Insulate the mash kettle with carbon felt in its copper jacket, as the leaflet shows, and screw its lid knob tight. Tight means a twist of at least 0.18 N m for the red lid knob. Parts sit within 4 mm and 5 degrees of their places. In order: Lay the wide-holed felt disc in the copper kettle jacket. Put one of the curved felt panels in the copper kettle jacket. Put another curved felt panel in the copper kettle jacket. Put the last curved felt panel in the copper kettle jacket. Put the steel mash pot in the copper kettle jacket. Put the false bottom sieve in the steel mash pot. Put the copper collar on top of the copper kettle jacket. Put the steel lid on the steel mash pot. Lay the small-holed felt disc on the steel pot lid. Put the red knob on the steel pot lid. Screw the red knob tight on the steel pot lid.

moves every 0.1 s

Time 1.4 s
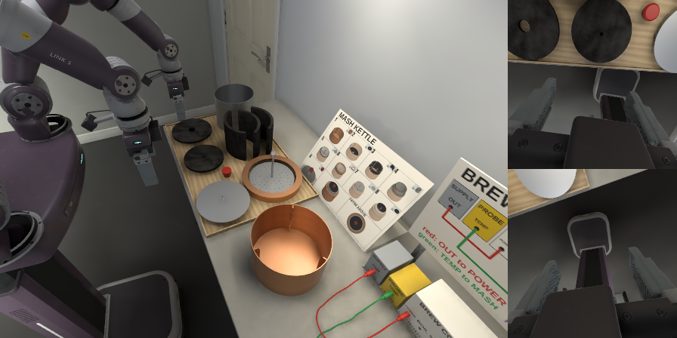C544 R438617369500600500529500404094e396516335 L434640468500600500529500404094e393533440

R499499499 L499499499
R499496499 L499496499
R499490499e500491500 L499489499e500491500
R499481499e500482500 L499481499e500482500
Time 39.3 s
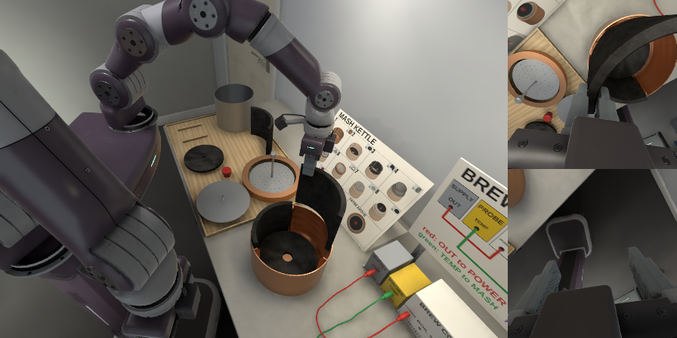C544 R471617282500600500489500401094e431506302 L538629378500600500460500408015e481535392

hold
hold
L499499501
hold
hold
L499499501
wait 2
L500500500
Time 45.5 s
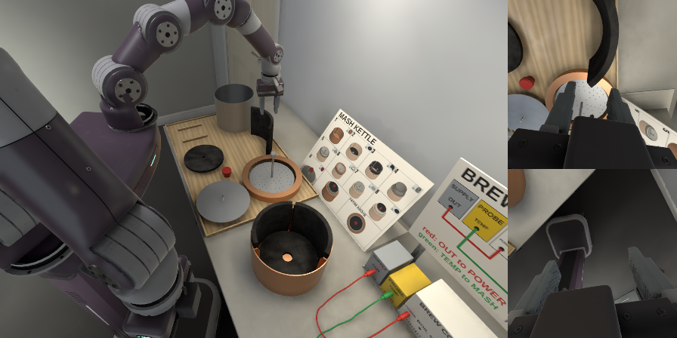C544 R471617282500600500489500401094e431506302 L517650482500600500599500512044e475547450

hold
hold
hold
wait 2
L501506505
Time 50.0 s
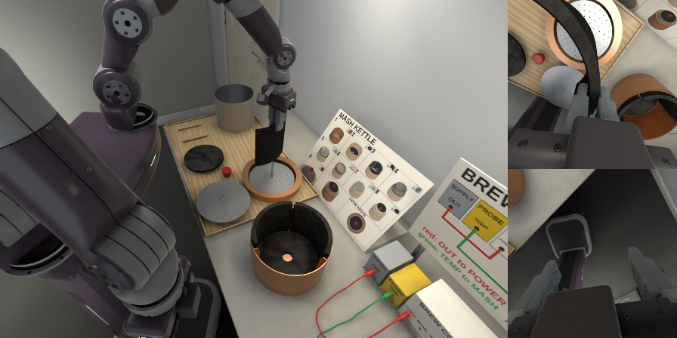C544 R471617282500600500489500401094e431506302 L519627423500600501568500427015e469522414

L497498444499522500500
L498497443499522500500
L498498444499521500500
L498499444499521500500
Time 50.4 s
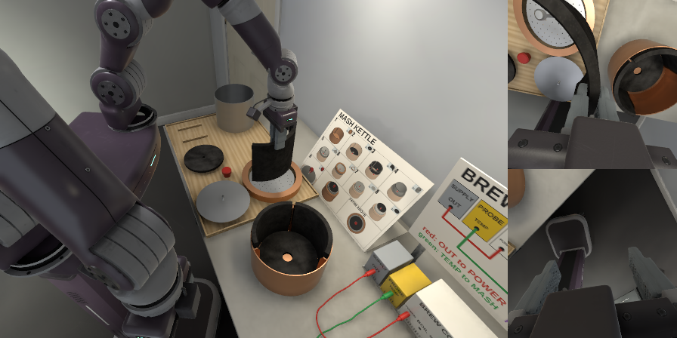C544 R471617282500600500489500401094e431506302 L518626399501600501542500409015e468521403

L498499444499521500500
L498499444500521500500
L498499444500522500500
L498500444499522500500
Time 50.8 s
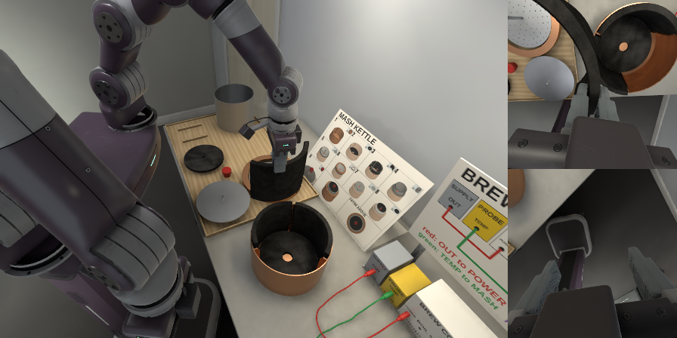C544 R471617282500600500489500401094e431506302 L517626376500600501513501401015e468522391

L499500444499521500500
L499500445499521500500
L499499445499521500500
L499499445499521500500
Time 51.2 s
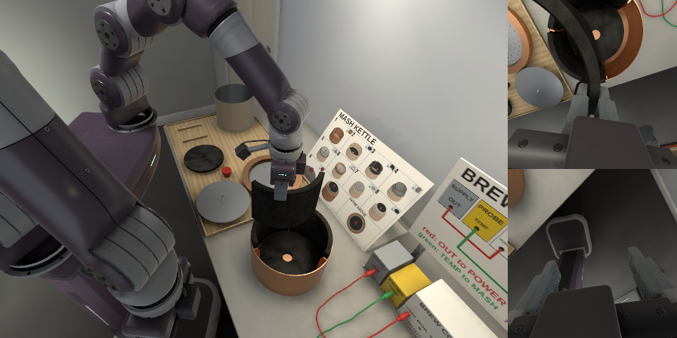C544 R471617282500600500489500401094e431506302 L517626353500600501482501402015e469527379

L498499448499520500500
L498501453499518500500
L498505465499513500500
L498508479499508500500
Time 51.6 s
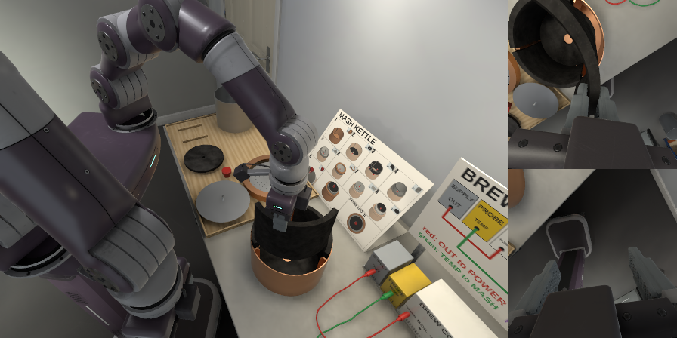C544 R471617282500600500489500401094e431506302 L516627333500600501459500409015e469533369

L499506491499504499500
hold
hold
L499498501500500500500
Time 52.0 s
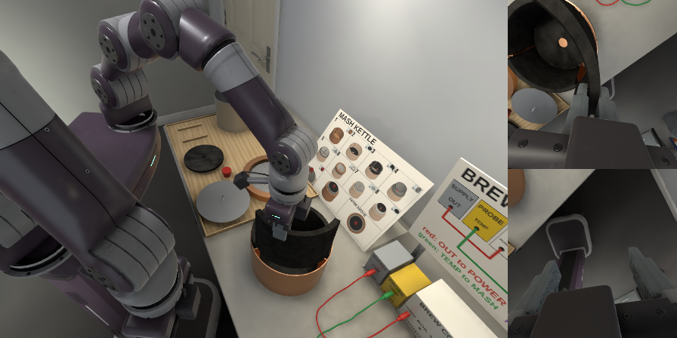C544 R471617282500600500489500401094e431506302 L516629331500600500456500410015e469535367

L499499501
L499500501
L499504501
L498509501
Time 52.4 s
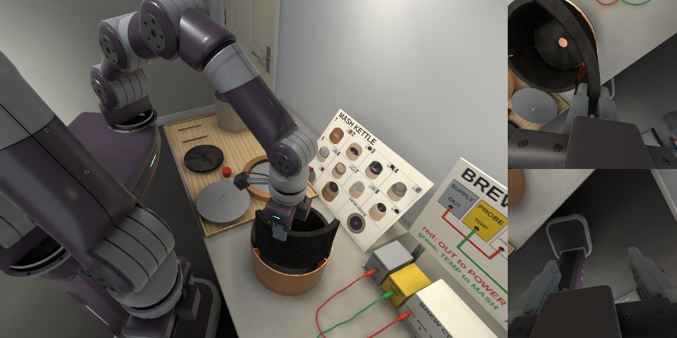C544 R471617282500600500489500401094e431506302 L516630331500600500456500410015e470535367

L498512501500501500500
L499515502
L500522502
L500529502499500500500
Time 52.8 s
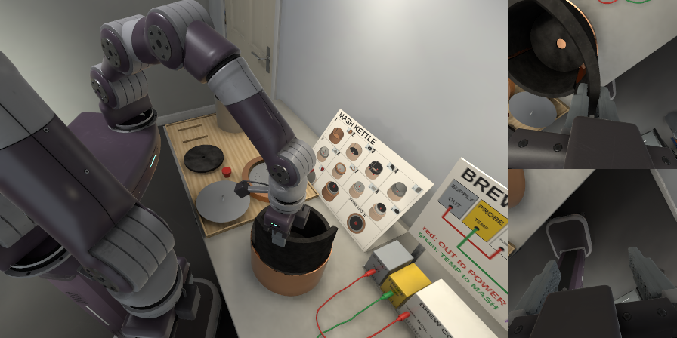C544 R471617282500600500489500401094e431506302 L516637331500600500455500411015e472539365

L499534502
L498536502
L498536502
L499535501
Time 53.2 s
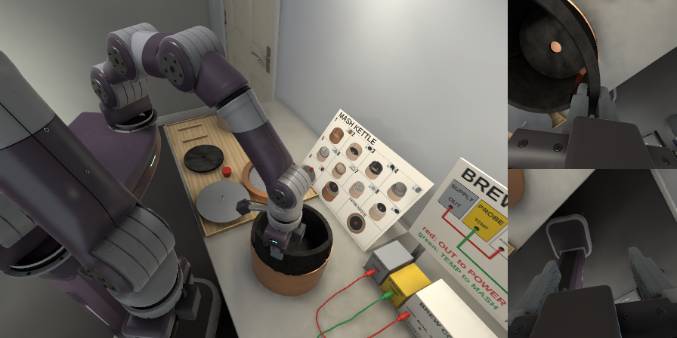C544 R471617282500600500489500401094e431506302 L516652331499600500455499411015e475549363

L500535501
L500533501
L499526501
L499517501
